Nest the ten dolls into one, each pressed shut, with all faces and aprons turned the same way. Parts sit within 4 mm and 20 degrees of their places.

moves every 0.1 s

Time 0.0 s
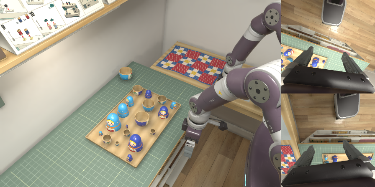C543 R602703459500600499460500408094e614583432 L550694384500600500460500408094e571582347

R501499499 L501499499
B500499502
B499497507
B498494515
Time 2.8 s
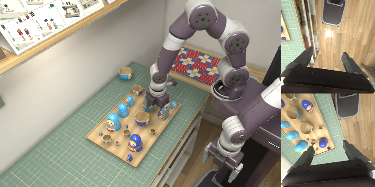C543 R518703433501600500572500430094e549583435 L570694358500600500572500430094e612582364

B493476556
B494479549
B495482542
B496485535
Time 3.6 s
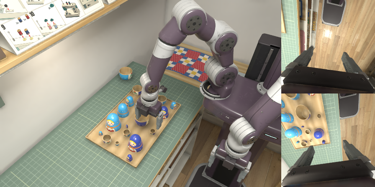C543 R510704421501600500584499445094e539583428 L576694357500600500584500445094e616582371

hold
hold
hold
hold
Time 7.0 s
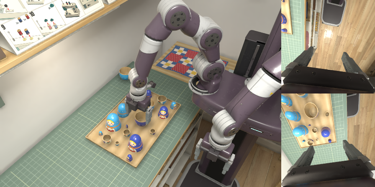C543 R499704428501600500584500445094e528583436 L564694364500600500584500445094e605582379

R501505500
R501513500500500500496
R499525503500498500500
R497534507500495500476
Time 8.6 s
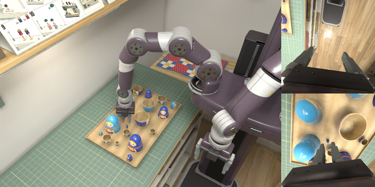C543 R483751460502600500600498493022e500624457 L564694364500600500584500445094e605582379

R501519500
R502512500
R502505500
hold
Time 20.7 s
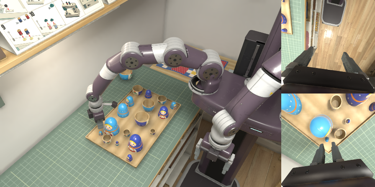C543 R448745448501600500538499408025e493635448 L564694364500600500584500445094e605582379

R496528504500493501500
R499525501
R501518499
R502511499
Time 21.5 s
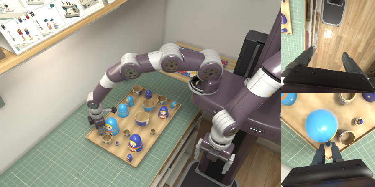C543 R447757449501600500544500410025e492647448 L564694364500600500584500445094e605582379

R503503501
R503505500
R503505500
R503505500
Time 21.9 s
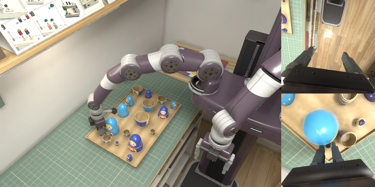C543 R448759449501600500544500410025e493648448 L564694364500600500584500445094e605582379

R502505500
R501504500
hold
hold
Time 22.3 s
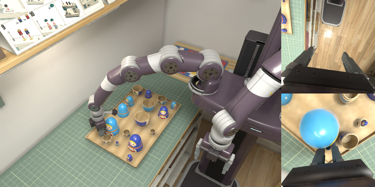C543 R448761449501600500544500410025e493650448 L564694364500600500584500445094e605582379

R501499500500500500494
hold
hold
R501498501500500500494
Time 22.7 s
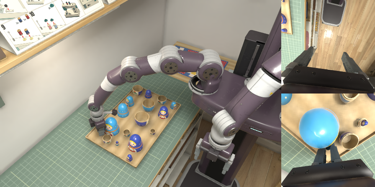C543 R448761449501600500544499410019e493651448 L564694364500600500584500445094e605582379

hold
R502499500500500500494
hold
R502499500500500500494
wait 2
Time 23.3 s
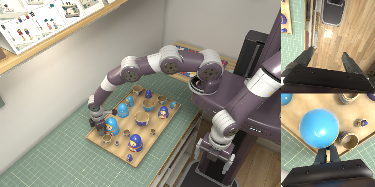C543 R448761449501600500544499410016e493651448 L564694364500600500584500445094e605582379

R501492500
R501485500
R501475500500504501500
R502470499500508500500
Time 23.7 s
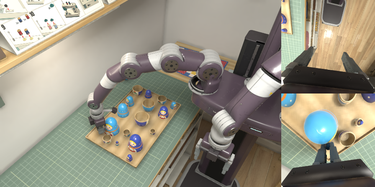C543 R448757449501600500543500410016e493645448 L564694364500600500584500445094e605582379

R503474498500513500500
R505483498500517499500
R505490498500519499500
R505493497500519500500
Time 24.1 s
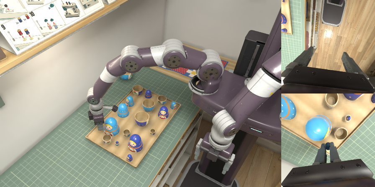C543 R449748448501600500520500402016e493637448 L564694364500600500584500445094e605582379

R506494497500519500500
R506494497500519500500
R507495497500519500500
R507496497500519500500
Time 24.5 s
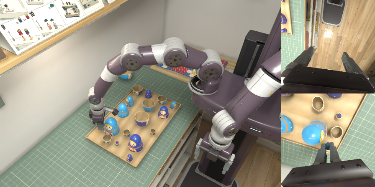C543 R451746446501600500492500400016e494634447 L564694364500600500584500445094e605582379

R506497496500519500500
R506498496500519500500
R507497496500519500500
R507497496500519500500
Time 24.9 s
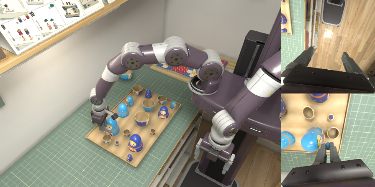C543 R453745445501600500465500406016e494632445 L564694364500600500584500445094e605582379

R507497496500519500500
R507497496500519500500
R507497496500519500500
R507498496500519500500
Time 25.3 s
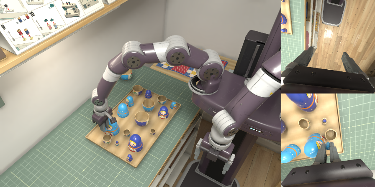C543 R455745443501600500440500420016e495630444 L564694364500600500584500445094e605582379

R508499496500519500500
R508499496500519500500
R508498496500519500500
R508498496500519500500
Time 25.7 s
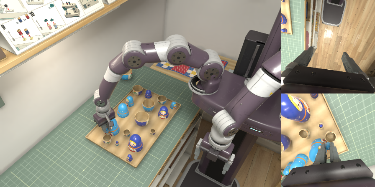C543 R458745441501600500420500440016e496629443 L564694364500600500584500445094e605582379

R507498496500519500500
R506498496500519501500
R507498496500519501500
R508499496500519500500
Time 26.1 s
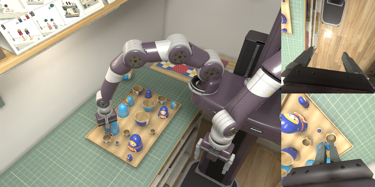C543 R460744440500600500408500461016e497627442 L564694364500600500584500445094e605582379

R507499495500519500500
R507499495500519500500
R508499495500519500500
R508499496499520500500
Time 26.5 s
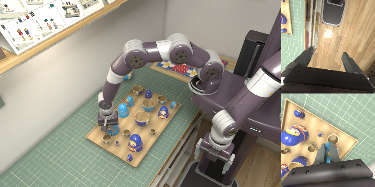C543 R463744437500600500400500492016e497626440 L564694364500600500584500445094e605582379

R508500496500519500500
R507500496500519500500
R507500495500519500500
R507499495500519500500
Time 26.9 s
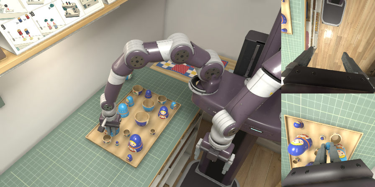C543 R466745436500600500402500521016e498626439 L564694364500600500584500445094e605582379

R507500496500519500500
R507501496500519500500
R507502496500519500500
R506502497500519500500
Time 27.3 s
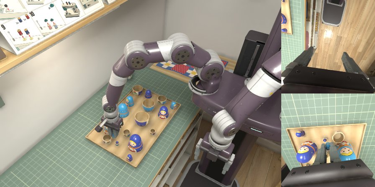C543 R468746434500600500412500547016e498626438 L564694364500600500584500445094e605582379

R506503497500519501500
R506505497500518501500
R505508497500514500500
R505512498500509500500
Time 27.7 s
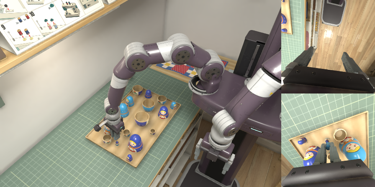C543 R470748432500600500427500568016e498628436 L564694364500600500584500445094e605582379

R503511499
R502509500
R501504500
hold
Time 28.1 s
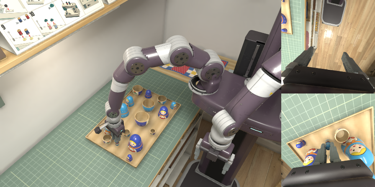C543 R470753432500600500429500570016e498631436 L564694364500600500584500445094e605582379

hold
R502501500
R502504500
R502506499
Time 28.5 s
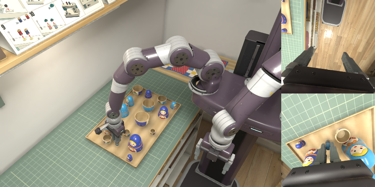C543 R471754432500600500429500570016e497632436 L564694364500600500584500445094e605582379

R502505499
R501504500
hold
R501500501
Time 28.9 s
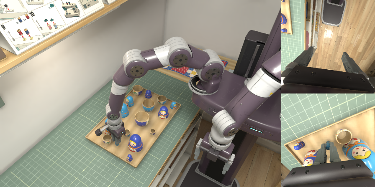C543 R470756432500600500429500570016e497634436 L564694364500600500584500445094e605582379

hold
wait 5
R501500500
hold
R501500500
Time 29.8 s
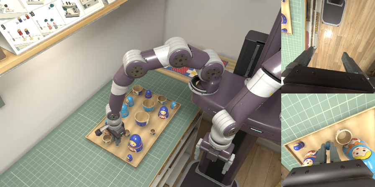C543 R470756432500600500429500570016e497635436 L564694364500600500584500445094e605582379

R501500500
R501501500500501500500
R501501500
R501501501
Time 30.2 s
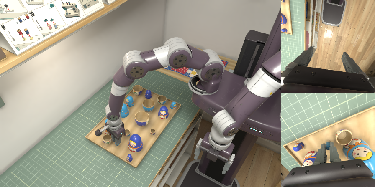C543 R470757432500600500429500571016e497635436 L564694364500600500584500445094e605582379

R501501501
R501501501
R501502500
hold
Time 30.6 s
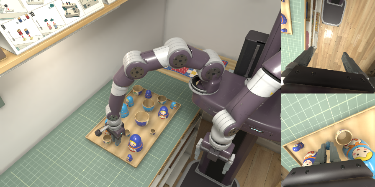C543 R470757432500600500429500571016e497636436 L565694364500600500584500445094e605582379

hold
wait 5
R502500501
R502497501
R502495501
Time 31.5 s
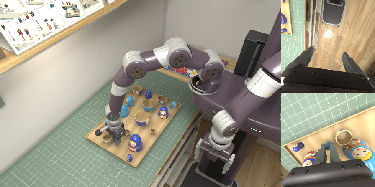C543 R470757432500600500429500571016e497635436 L564694364500600500584500445094e605582379

R502493500
R502492500
R501494500
R501497500
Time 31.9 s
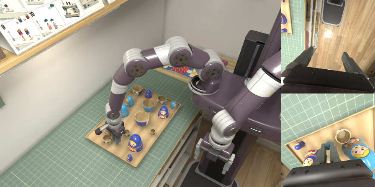C543 R470755432500600500429500571016e497633436 L565694364500600500584500445094e605582379

hold
hold
hold
hold
R501492501
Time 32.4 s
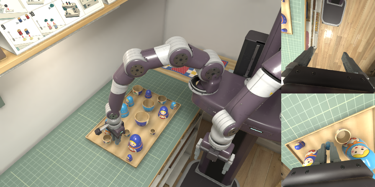C543 R470755432500600500429500571016e497633436 L564694364500600500584500445094e605582379

R501484501500499500500
R504475501500494500500
R508471501500489500500
R510473502500485500500
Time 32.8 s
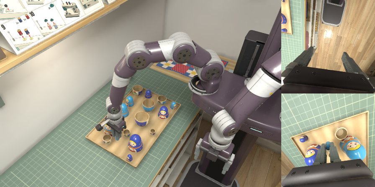C543 R472745432499600500422499563016e499625436 L564694364500600500584500445094e605582379

R512479504500482499500
R513486505500481499500
R514490505500481499500
R515492505500481500500e501489503
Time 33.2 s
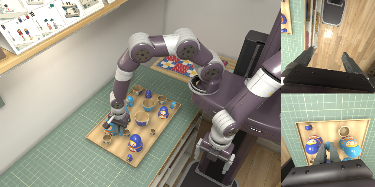C543 R477739434500600500408500539016e502618437 L564694364500600500584500445094e605582379

R515493506500481500500 Le499500500
R516495506500481500500
R517496506500481500500
R516494506500481500500
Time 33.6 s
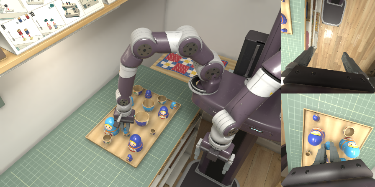C543 R483737437499600500401499512016e504614439 L564694364500600500584500445094e605582379

R518497507500482499500
R518498507500481500500
R519498507500481500500
R519497507500481500500
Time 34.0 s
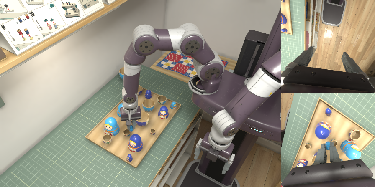C543 R490737439500600499401500484016e506612441 L564694364500600500584500445094e605582379

R519497507500481500500
R519497507500481500500e500496504
R519498507500481499500 Le500501500
R518499506500481500500e496498504
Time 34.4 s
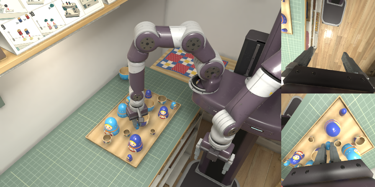C543 R498736442500600500410500457016e507610443 L564694364500600500584500445094e604581379

R518501506500482500500 Le502503501
R517500507500482500500e498500505
R519501507500481500500 Le503504501
R518499507500481500500e499500506
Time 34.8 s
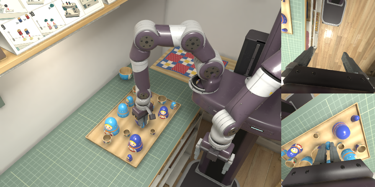C543 R505737445500600499425499434016e507609445 L564694364500600500584500445094e604581379

R519502506500481500500 Le502503501
R518501506500481500500
R518503506501481500500
R517502506501482500500
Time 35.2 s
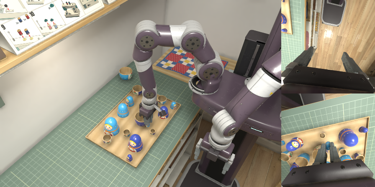C543 R512738447500600500446500416016e508611447 L564694364500600500584500445094e605582379

R518505506500481500500
R516510506500481500500
R515515505500483500500e491519507
R510520503500490500500
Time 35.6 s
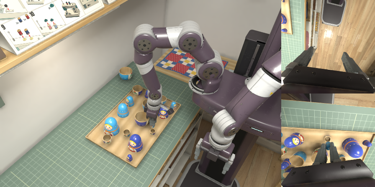C543 R518743450501600499469500405016e506616450 L564694364500600500584500445094e605581379

R505523501500496500500
R502520500
R501512500
hold
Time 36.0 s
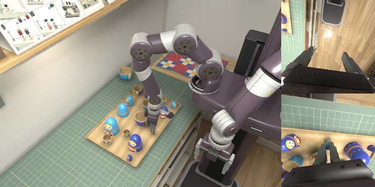C543 R519750450501600500471500404016e503625451 L564694364500600500584500445094e604581379

hold
hold
hold
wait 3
R501502500
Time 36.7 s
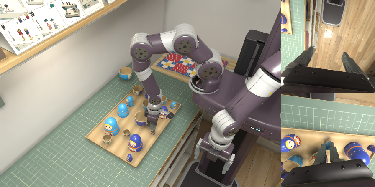C543 R519750450501600500471500404016e503625451 L564694364500600500584500445094e604581379

R501504500
R501505500
R501506500
R501507500
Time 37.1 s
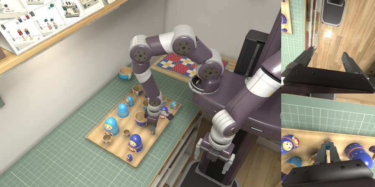C543 R518753450501600500471500404016e502628451 L564694364500600500584500445094e604581379

R501506500
R501505501
R501505501
R502504500
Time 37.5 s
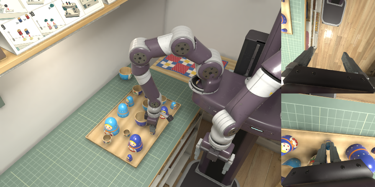C543 R518756450501600500471500404016e502631451 L564694364500600500584500445094e604581379

R502502500
hold
hold
hold
R501500500500500500515
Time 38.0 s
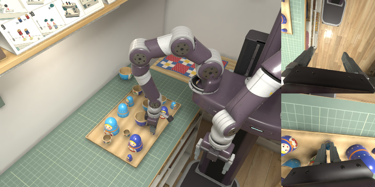C543 R519756450501600500471500404016e502632451 L564694364500600500584500445094e604581379

R501500500500500500509
hold
hold
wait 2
R501492500
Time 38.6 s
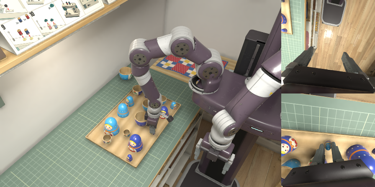C543 R519757450501600500471500404025e502632451 L564694364500600500584500445094e604581379

R501485500
R500474499500502500500
R497467496500505500511
R491470487500511500500
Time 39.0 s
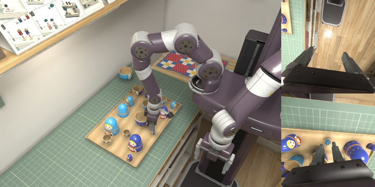C543 R518747449501600500468500405036e504622450 L564694364500600500584500445094e604581379

R485478479500516500500
R479486472500518500500
R477492468500519500500
R475496466500519500500
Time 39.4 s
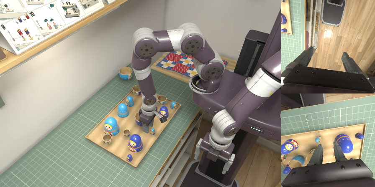C543 R510740438500600500445500416036e506614438 L564694364500600500584500445094e604581379

R475497466499519500500
R474499466499519500500
R473501466500519500500
R474503467500518501500
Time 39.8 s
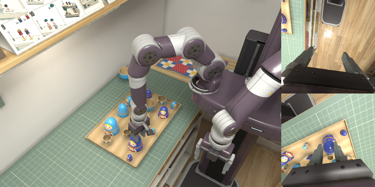C543 R498740424501600500424501435036e506614426 L564694364500600500584500445094e604581379

R475506469500517501500
R478514472500516501500
R483522477499514501500
R491525486499508501500
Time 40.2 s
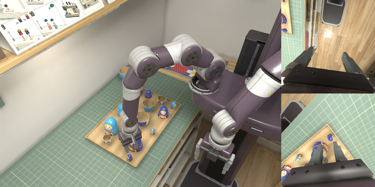C543 R489746412500600500411500454036e504621419 L564694364500600500584500445094e604581379

R497524494
R500518499
R502511501
hold
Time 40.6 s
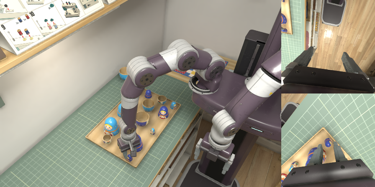C543 R488754411500600500410500456036e503629417 L564694364500600500584500445094e604581379

hold
R501499500
hold
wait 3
R501501500
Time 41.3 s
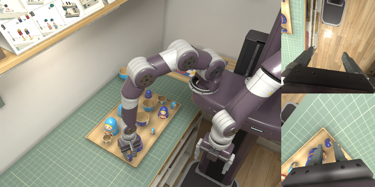C543 R488755411500600500410500456036e503630417 L564694364500600500584500445094e604581379

R500504500
R500506501
R500507501500501500500
R501507500
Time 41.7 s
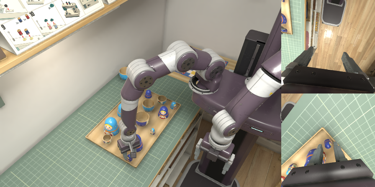C543 R487758411500600500410500456036e502632417 L564694364500600500584500445094e604581379

R501506500500500500500
R501504500
R502502500
hold
